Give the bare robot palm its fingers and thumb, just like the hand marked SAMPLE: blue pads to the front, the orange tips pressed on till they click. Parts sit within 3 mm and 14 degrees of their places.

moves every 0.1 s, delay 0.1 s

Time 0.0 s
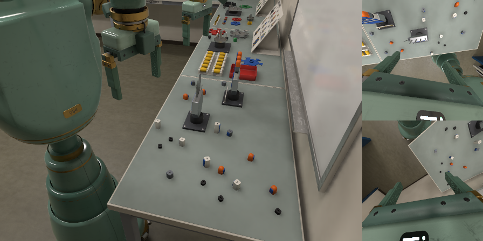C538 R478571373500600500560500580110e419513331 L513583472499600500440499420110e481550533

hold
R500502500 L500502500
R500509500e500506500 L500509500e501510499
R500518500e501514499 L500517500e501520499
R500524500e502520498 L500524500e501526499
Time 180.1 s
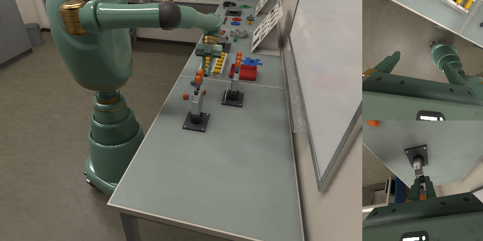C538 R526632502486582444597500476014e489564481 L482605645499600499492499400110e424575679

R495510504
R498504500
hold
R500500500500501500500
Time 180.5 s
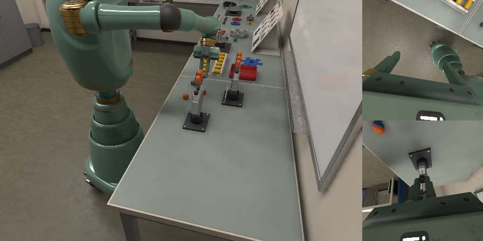C538 R525635502486582444597500475014e489566481 L482605645499600499492499400110e424575679

R500499500
hold
hold
hold
R499505496500499499500
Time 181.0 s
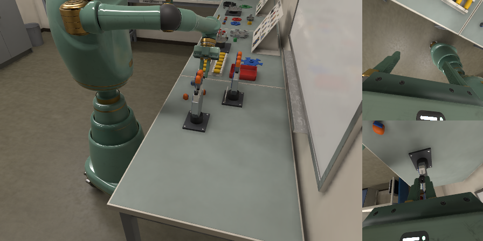C538 R525635503485582444597500474014e489566482 L482605645499600499492499400110e424575679

R498510493
R497512492
R498510493501500499500
R498508495
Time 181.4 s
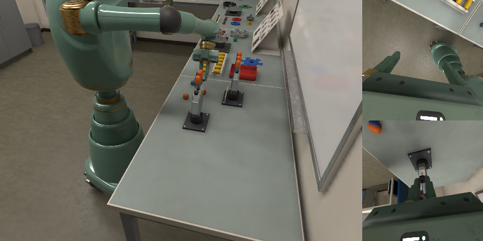C538 R524639500486582444597499475014e489569478 L482605645499600499492499400110e424575679

R498507496
R499504497
hold
hold
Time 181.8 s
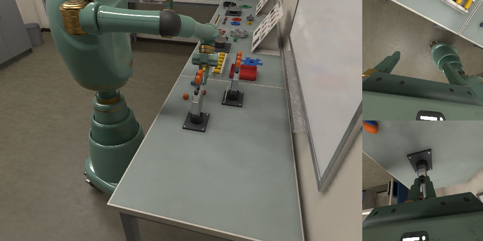C538 R524642498487582444597499475014e489570477 L482605645499600499492499400110e424575679

hold
R499503497e500507497
R498507495e499508495
R498508494
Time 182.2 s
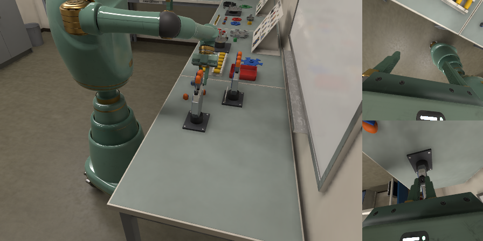C538 R524643497487582444597499475014e489572476 L482605645499600499492499400110e424575679

R498507495500500500522
R498505496
hold
hold
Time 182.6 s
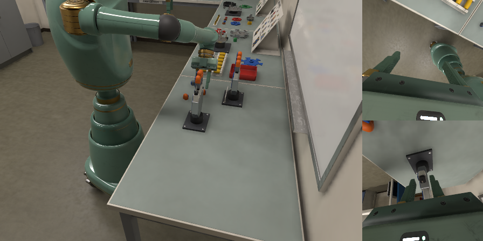C538 R523645496487582444597499475036e488573475 L482605645499600499492499400110e424575679

hold
hold
R501490507
R502482513500501500500
R501481515502507499500
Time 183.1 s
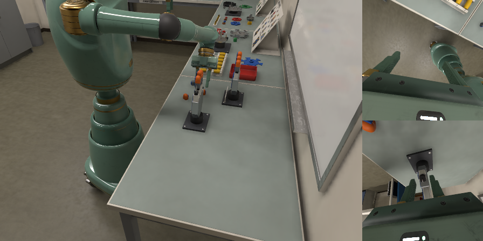C538 R524642498486582445597499474036e489570477 L482605645499600499492499400110e424575679

R497486515503514499500
R495491513504518499500
R493496512505518498500
R492499511505518497500
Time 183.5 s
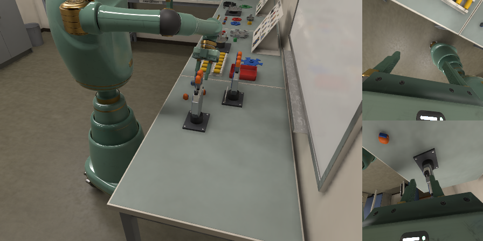C538 R522638505476585454588499453036e489570479 L482605645499600499492499400110e424575679

R491500510504518497500
R491502510504518497500
R492504510504518497500
R493506509504519497500
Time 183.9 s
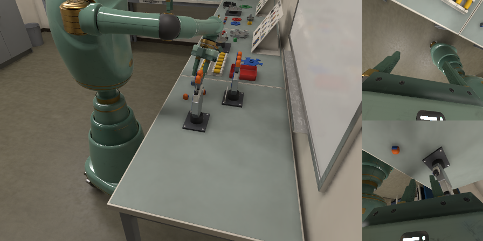C538 R518638509469589466572499431036e488573475 L482605645499600499492499400110e424575679

R493507508504519497500e497517488
R494508508504518496500e496519487
R494508507503518496500
R495508506503518496500
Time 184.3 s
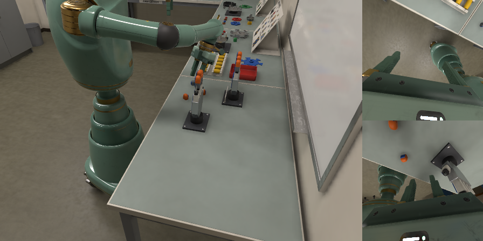C538 R516642512467592480551499414036e487580470 L482605645499600499492499400110e424575679

R495509506503518495500
R496510505502518495500
R496510505502518496500
R496510505502518496500
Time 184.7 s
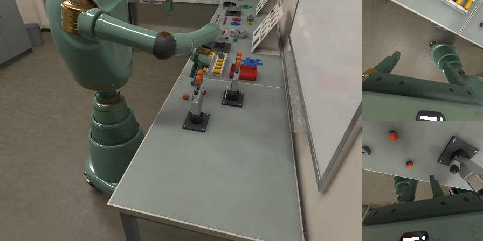C538 R514646515469595491525499403036e484587465 L482605645499600499492499400110e424575679

R496509505501518495500
R496509505501518495500
R497509505501518495500
R497509505500518495500
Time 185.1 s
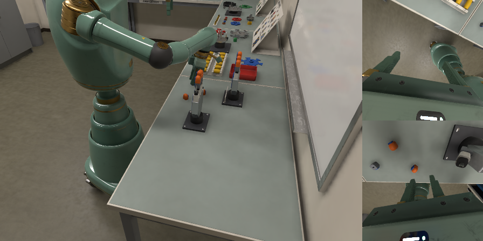C538 R513650517475597500499499400036e481594461 L482605645499600499492499400110e424575679

R497509505500518495500e493512493
R496509506500519495500e494509493
R496509505499519495500e495506493
R496509505499518495500e496505495
